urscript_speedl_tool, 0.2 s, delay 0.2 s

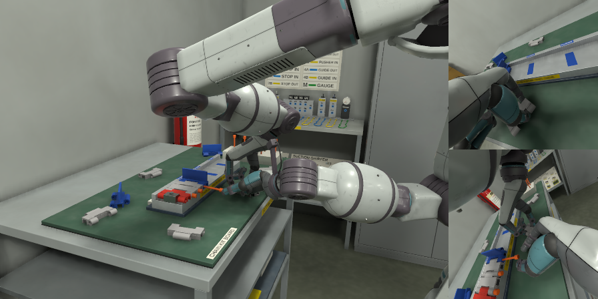R 28 367 943, -87 40 30, 41 24 88, 12, tips 21 35 153, 23 81 155, 8 54 93. L 60 391 1052, 0 100 0, 99 0 13, 12, tips 21 -35 154, 23 -81 155, 9 -54 93. Base. Camera 424, 0 25 97, 100 -2 0

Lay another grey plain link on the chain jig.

speedl(in_tool([0.000, -0.058, 0.014, 0.16, -0.06, -0.06]), a=5) # right
rq_move(230) # right
set_thumb([0.000, 0.000, 0.000]) # right
set_index([0.000, 0.000, 0.000]) # right
set_middle([0.000, 0.000, 0.000]) # right
speedl(in_tool([-0.001, 0.001, -0.002, 0.00, 0.00, -0.13]), a=5) # left
rq_move(255) # left
set_thumb([0.005, -0.008, -0.008]) # left
set_index([0.002, 0.002, -0.007]) # left
set_middle([0.000, 0.000, 0.000]) # left
set_base([0.000, 0.000, 0.00])
